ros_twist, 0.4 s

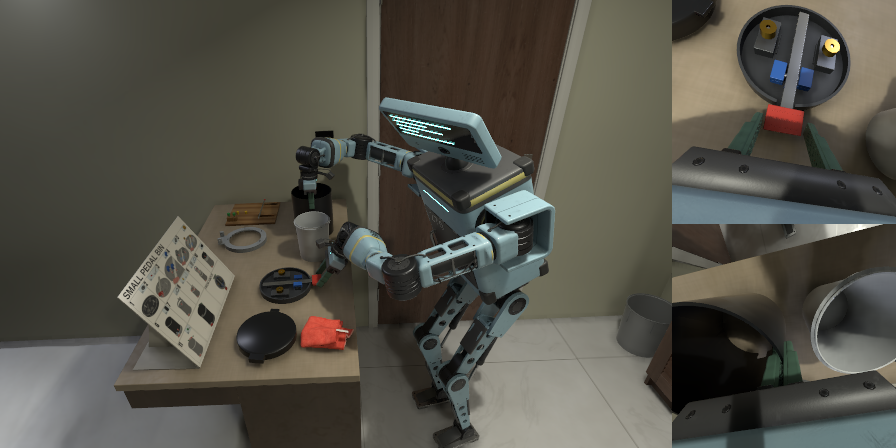R 487 -378 1054, 1 0 -100, 24 97 0, 2. L 535 -80 918, 57 -11 -82, -20 -98 0, 58. Base. Camera 746 1022 1773, -21 -84 -50, -96 27 -5

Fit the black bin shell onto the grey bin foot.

right_twist: {linear: {x: 0.008, y: -0.001, z: 0.081}, angular: {x: 0.00, y: 0.00, z: 0.00}}
right_gripper: {position: 0.000}
left_twist: {linear: {x: 0.001, y: 0.023, z: 0.147}, angular: {x: 0.00, y: 0.00, z: 0.00}}
left_gripper: {position: 0.058}
cmd_vel: {linear: {x: 0.000, y: 0.000}, angular: {z: 0.000}}
